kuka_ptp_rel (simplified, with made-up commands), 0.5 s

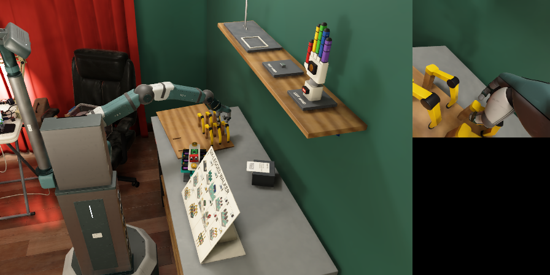R joints 73 62 50 30 7, 311 -738 109, 8 0 -100, 20 -98 2, 19, tips 15 23 125, 15 71 126, 6 43 74. Torso joints 602. Base. Camera -1425 -339 1258, 80 -14 -58, -17 -99 0

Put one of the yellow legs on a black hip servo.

PTP_REL {A1 0.00, A2 0.17, A3 0.42, A4 -0.60, A5 0.00}
GRIP(9.3)
SET_thumb({thumb_x -0.1, thumb_y 7.2, thumb_z 0.0})
SET_index({index_x 0.3, index_y -6.3, index_z 0.0})
